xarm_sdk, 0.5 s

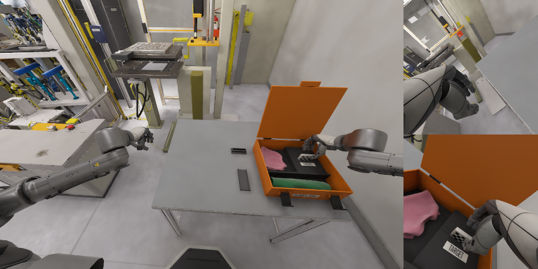R 589 -510 911, 1 2 -100, 100 4 1, 35, tips 14 25 134, 25 76 136, 7 76 135, -12 77 131. L 570 303 938, 17 -1 -98, -98 7 -18, 27, tips 15 -29 134, 25 -72 135, 6 -72 135, -11 -72 132. Base. Camera 136 4 1450, 71 4 -70, 6 -100 0
right.set_servo_cartesian([588.7, -509.7, 911.2, 179.4, -1.0, 92.2])
right.set_gripper_position(285)
right.move_thumb(14.4, 25.2, 134.2)
right.move_index(24.7, 76.1, 135.6)
right.move_middle(6.8, 76.2, 134.9)
right.move_ring(-11.6, 76.7, 131.0)
left.set_servo_cartesian([570.1, 303.0, 938.4, -169.9, -0.1, -94.2])
left.set_gripper_position(223)
left.move_thumb(15.0, -29.0, 134.0)
left.move_index(24.7, -72.4, 135.0)
left.move_middle(6.2, -72.4, 135.2)
left.move_ring(-11.2, -72.5, 131.6)
base.move(0.0, 0.0, 0.0)

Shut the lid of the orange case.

right.set_servo_cartesian([588.3, -508.1, 934.5, 179.3, -1.0, 92.2])
right.set_gripper_position(350)
right.move_thumb(13.4, 21.2, 134.2)
right.move_index(24.7, 80.1, 135.6)
right.move_middle(6.8, 80.2, 134.9)
right.move_ring(-11.6, 80.7, 131.0)
left.set_servo_cartesian([570.3, 302.6, 938.4, -169.9, -0.1, -94.2])
left.set_gripper_position(226)
left.move_thumb(14.8, -28.8, 134.1)
left.move_index(24.8, -72.1, 134.8)
left.move_middle(6.1, -72.7, 135.1)
left.move_ring(-11.2, -71.9, 131.4)
